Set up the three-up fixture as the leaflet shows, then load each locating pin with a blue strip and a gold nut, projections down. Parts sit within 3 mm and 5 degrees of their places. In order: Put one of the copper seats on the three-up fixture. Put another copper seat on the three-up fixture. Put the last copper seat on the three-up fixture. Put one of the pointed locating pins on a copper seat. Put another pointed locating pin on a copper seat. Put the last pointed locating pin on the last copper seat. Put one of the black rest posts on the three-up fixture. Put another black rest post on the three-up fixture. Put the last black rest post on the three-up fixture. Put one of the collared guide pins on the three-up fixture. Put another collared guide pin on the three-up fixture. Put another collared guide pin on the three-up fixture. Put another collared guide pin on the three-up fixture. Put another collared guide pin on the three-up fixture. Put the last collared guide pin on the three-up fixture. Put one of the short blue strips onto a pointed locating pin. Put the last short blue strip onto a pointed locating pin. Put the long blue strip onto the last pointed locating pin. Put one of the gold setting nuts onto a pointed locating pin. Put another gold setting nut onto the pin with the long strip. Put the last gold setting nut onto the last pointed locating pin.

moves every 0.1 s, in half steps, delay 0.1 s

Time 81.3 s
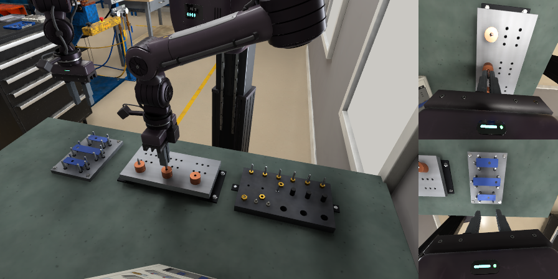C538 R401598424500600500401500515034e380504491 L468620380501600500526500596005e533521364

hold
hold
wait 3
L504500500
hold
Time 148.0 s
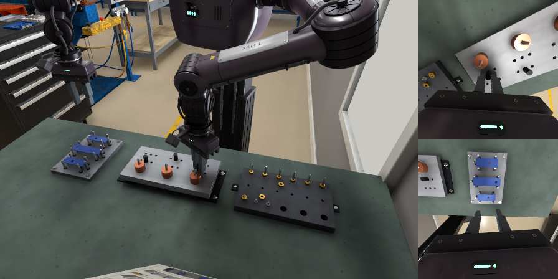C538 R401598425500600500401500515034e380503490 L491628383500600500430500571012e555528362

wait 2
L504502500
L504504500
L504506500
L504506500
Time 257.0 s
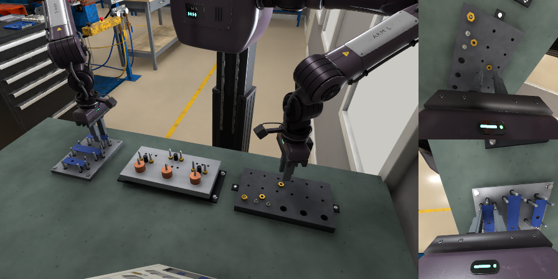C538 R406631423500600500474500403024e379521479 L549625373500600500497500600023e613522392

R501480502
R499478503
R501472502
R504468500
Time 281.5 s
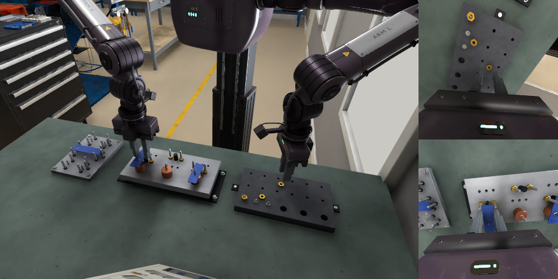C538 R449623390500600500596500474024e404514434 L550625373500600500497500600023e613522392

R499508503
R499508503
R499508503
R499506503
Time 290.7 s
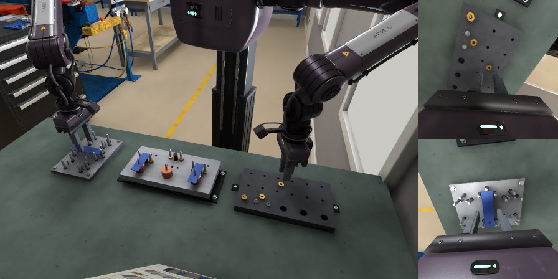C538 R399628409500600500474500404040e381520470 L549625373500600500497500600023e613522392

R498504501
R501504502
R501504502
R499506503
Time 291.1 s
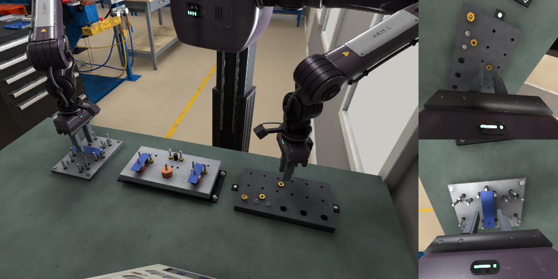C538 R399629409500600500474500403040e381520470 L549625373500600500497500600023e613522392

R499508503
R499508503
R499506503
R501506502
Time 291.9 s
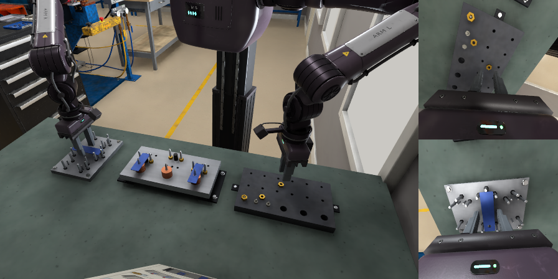C538 R398633409500600500474500404040e382522469 L549625373500600500497500600023e613522392

hold
R500500500
hold
hold
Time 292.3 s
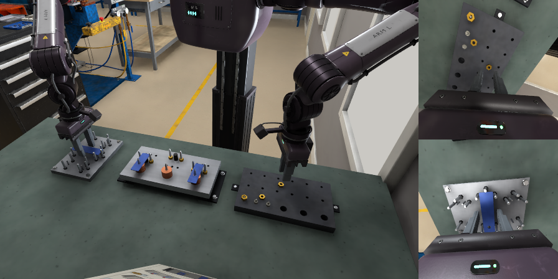C538 R398633409500600500474500404040e382522469 L549625373500600500497500600023e613522392

R499498503
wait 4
R502498504500500500460
hold
hold
R501500502
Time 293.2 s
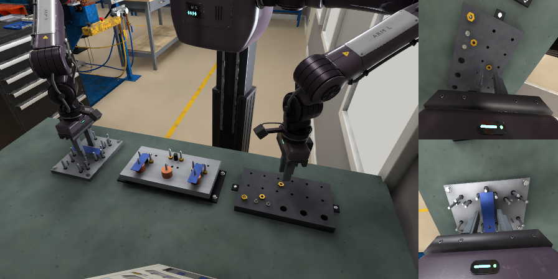C538 R399633409500600500474500403033e382522469 L549625373500600500497500600023e613522392

hold
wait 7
R501496502
R501490502
R501486502
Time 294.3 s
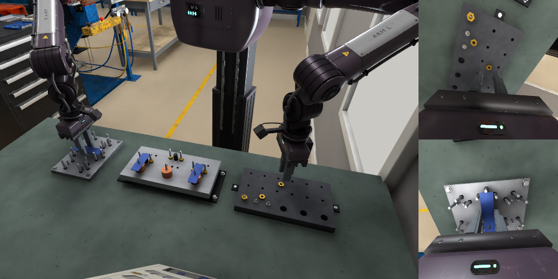C538 R399633409500600500474500403027e382522469 L549625373500600500497500600023e613522392

R502484504
R502482504
R501482502
R498482501
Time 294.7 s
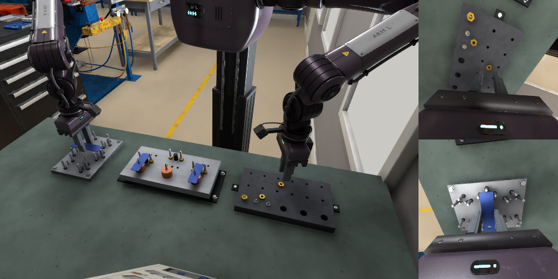C538 R399629409500600500474500403027e381521470 L549625373500600500497500600023e613522392

R499478503
R503472501500498500500
R506468499500494500500
R511464499500490500500
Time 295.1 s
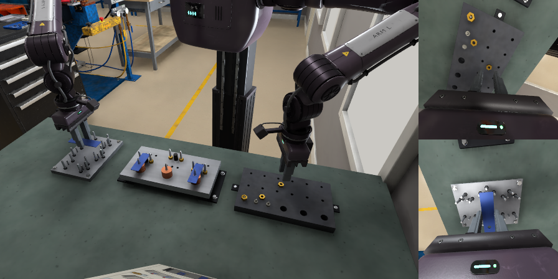C538 R399624409500600500475500403027e381519471 L549625373500600500497500600023e613522392

R517462498500486500500
R525468496500482500500
R534474492500478500500e506484481
R541484488500474500500 Le497500495
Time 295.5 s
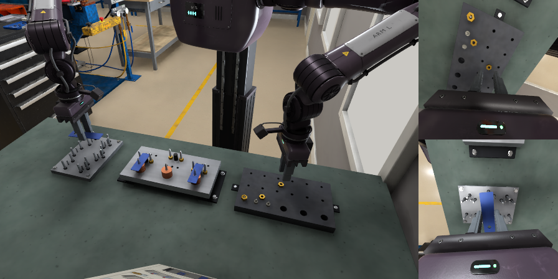C538 R404617408500600500487500401027e381516471 L549625373500600500497500600023e613522392

R549490486500472500500
R554494486500468500500
R553498489500466500500
R550498488499466498500
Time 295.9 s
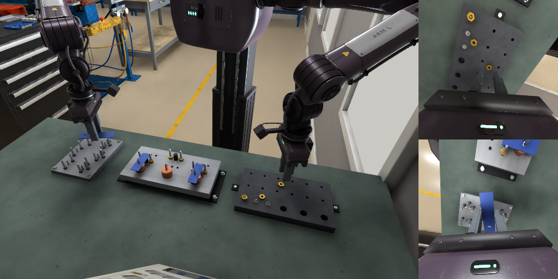C538 R415615404500600500511500401027e384513464 L550625373500600500497500600023e613522392

R548500489499466498500
R547498492500466500500
R545498491500466500500
R544498489499466498500
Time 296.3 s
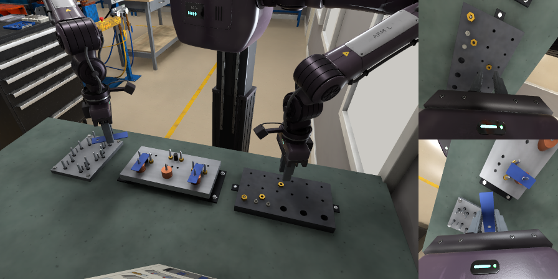C538 R425615401500600500536500407027e387513456 L550625373500600500497500600023e613522392

R544500489499466498500
R543500492498466501500
R543500492498466501500e528492461
R545500491500466500500
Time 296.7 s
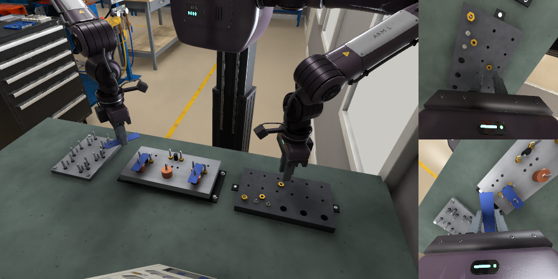C538 R435615398500600500560500420027e391513449 L550625373500600500497500600023e613522392

R545500491500466500500
R545500491500466500500
R548498489499466498500
R550498488499466498500
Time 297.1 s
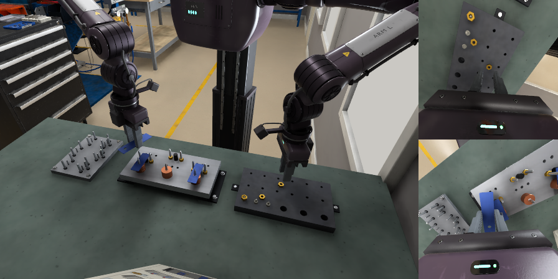C538 R446615395500600500579500439027e397512441 L550625373500600500497500600023e613521392

R552498487500466500500
R556498487500468500500
R559498488498472501500
R553498489498476501500
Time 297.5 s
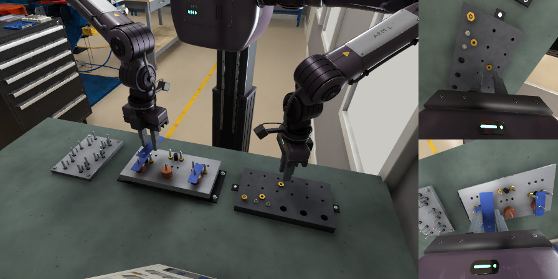C538 R458615392500600500592500461027e405512433 L550625373500600500497500600023e613521392

R545498491499482498500
R537500493499488498500e532498479
R528506493500492500500
R518512495
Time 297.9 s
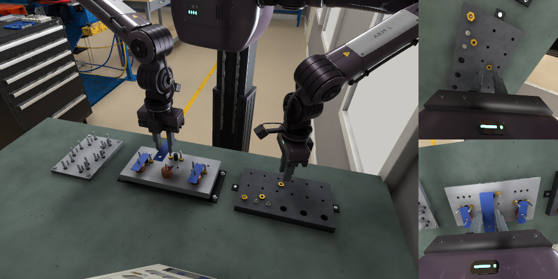C538 R468616389500600500596500473027e413512427 L550625373500600500497500600023e613521392

R512518501
R505514502
R501510502
hold
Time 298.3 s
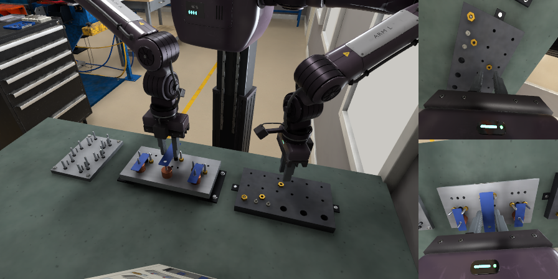C538 R470619388500600500596500474027e417514425 L550625373500600500497500600023e613521392

hold
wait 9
R499500503
R499502503
R501504502
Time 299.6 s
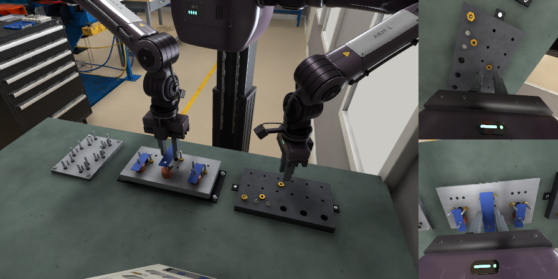C538 R470620388500600500596500474027e417514425 L550625373500600500497500600023e613521392

R501506502
R499506503
R500504504
hold
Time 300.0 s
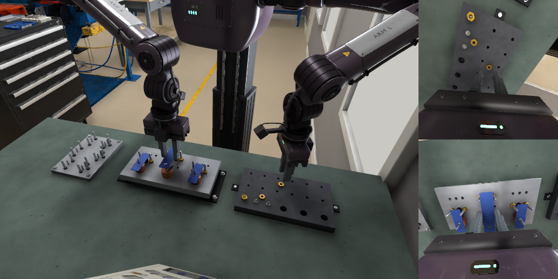C538 R470621388500600500596500474027e417515425 L550625373500600500497500600023e613521392

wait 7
R499500503
hold
R501502502
hold
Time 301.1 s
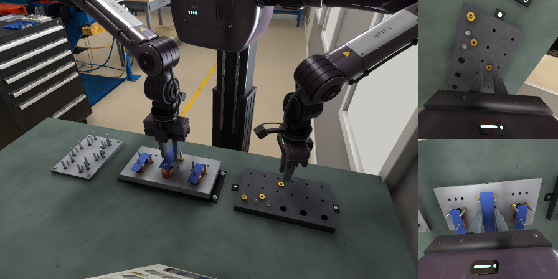C538 R470622388500600500596500474027e417515425 L550625373500600500497500600023e613521392

R499502503
R499504503
R499506503
R499506503
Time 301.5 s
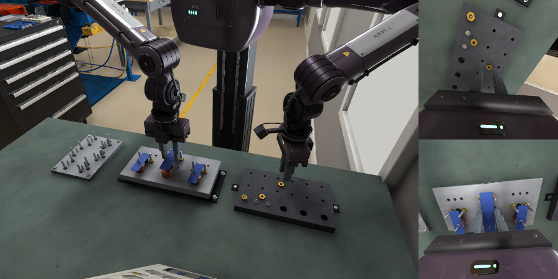C538 R471623388500600500596500474027e418516425 L550625373500600500497500600023e613521392

R499506503
R499506503
R499506503
R499506503
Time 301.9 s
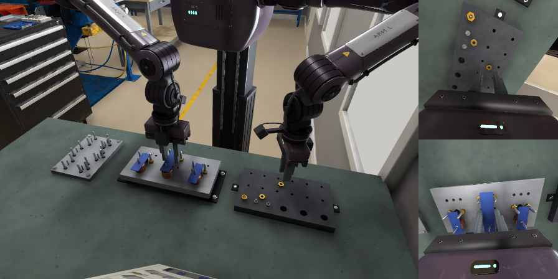C538 R471624388500600500596500474027e418517424 L550625373500600500497500600023e613521392

hold
R499500503
hold
hold
hold
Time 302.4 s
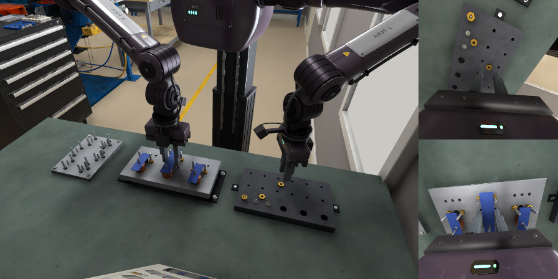C538 R471625388500600500596500474027e418518424 L550625373500600500497500600023e613521392

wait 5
R497500504
hold
hold
R499500503
R499502503
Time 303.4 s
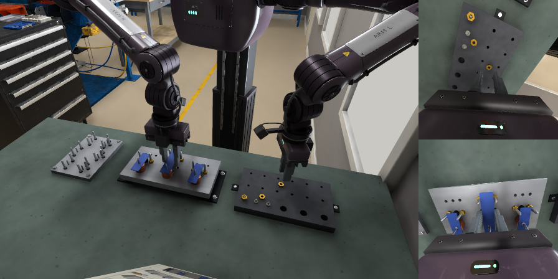C538 R470626388500600500596500474027e418518424 L550625373500600500497500600023e613521392

R499502503
R499502503
R499504503
hold
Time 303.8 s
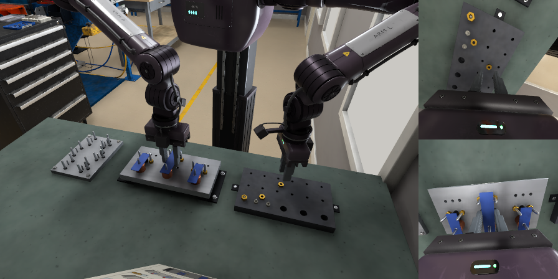C538 R470626388500600500596500474027e418518424 L550625373500600500497500600023e613521392

R499498503
hold
hold
hold
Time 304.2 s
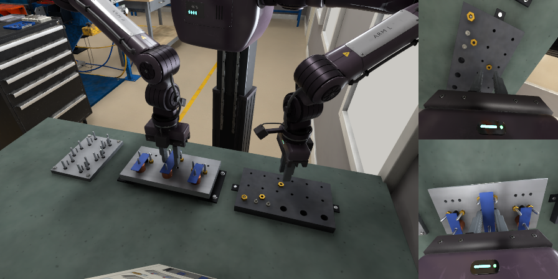C538 R470626388500600500596500474027e418518424 L550625373500600500497500600023e613521392

hold
hold
R499500503500500500514
R499500503500500500511
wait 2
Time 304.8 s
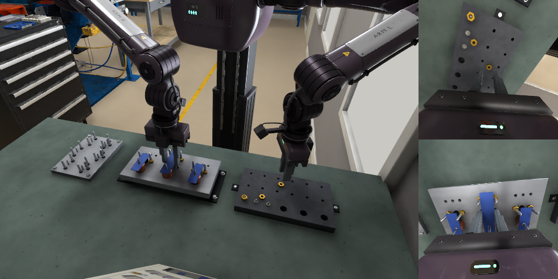C538 R470626388500600500596500474027e418518424 L550625373500600500497500600023e613521392

hold
hold
hold
hold
R499494503
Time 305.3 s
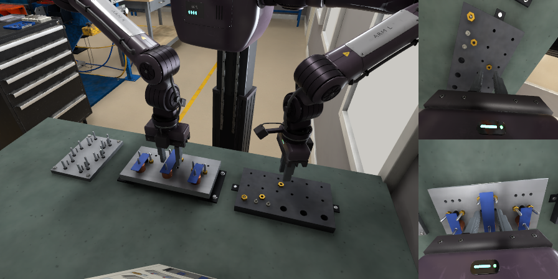C538 R470626388500600500596500474038e418518424 L550625373500600500497500600023e613521392

R498490501
R499486503
R500480504
R499478503
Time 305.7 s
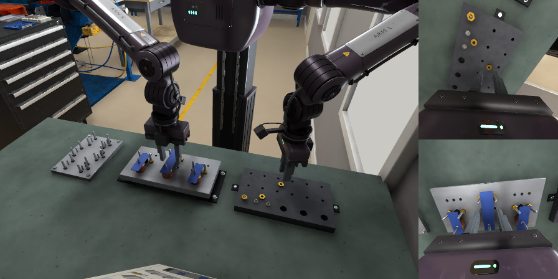C538 R470624388500600500596500474038e418517424 L550625373500600500497500600023e613521392

R499478503
R501478502
R499476503
R495472503
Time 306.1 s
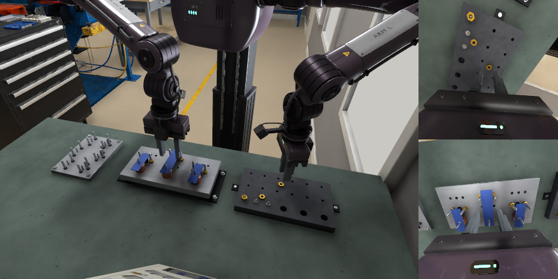C538 R471619388500600500596500474038e417515425 L550625373500600500497500600023e613521392

R490470503
R485470505
R479472508500502500500
R471478513500504500500
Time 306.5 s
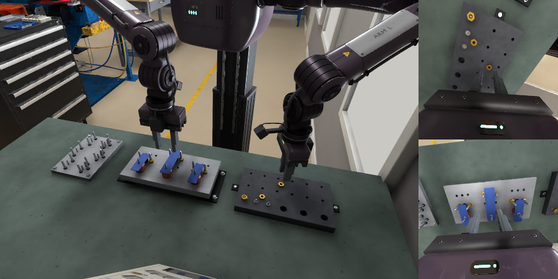C538 R468613388500600500596500473038e414511427 L550625373500600500497500600023e613521392

R462484517500504500500
R453490517498506501500
R446494518500506500500
R437494522500508500500
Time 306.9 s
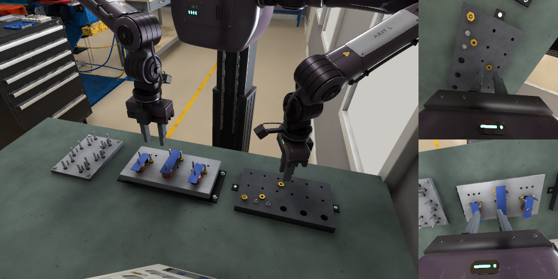C538 R459610391500600499595500469038e408508432 L550625373500600500497500600023e613521392

R430494526500510500500e456488542
R426492526500510500500
R420492524500510500500
R417492526500512500500
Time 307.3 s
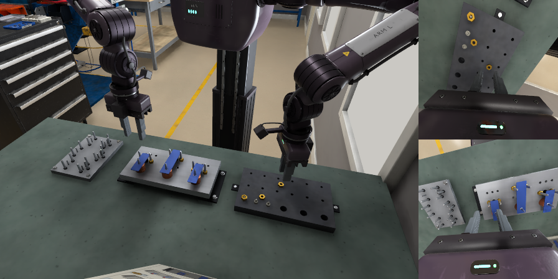C538 R443608396500600500593500463038e398506442 L550625373500600500497500600023e613521391

R418490528500514500500
R421490531500514500500
R425490529500510500500e473492554
R429490524500508500500
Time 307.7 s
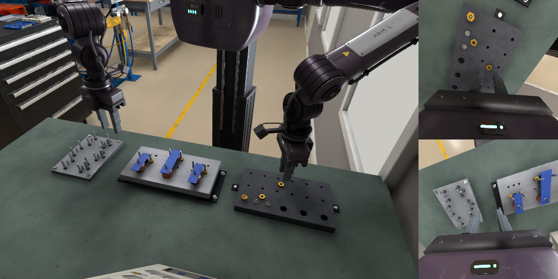C538 R425607402500600500589499453038e388505456 L550625373500600500497500600023e613521392

R437490522500508500500
R445492519501508502500
R450494516501506502500
R456494515500504500500
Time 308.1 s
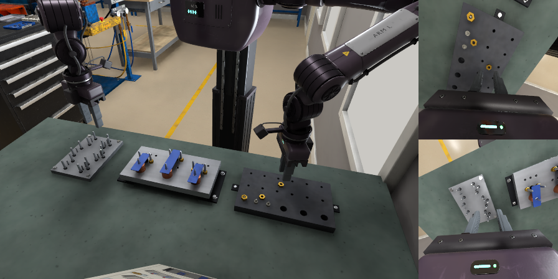C538 R412605407500600500586500448038e384504467 L550625373500600500497500600023e613521392

R464496513500504500500
R471496510
R478496509
R483498506500502500500
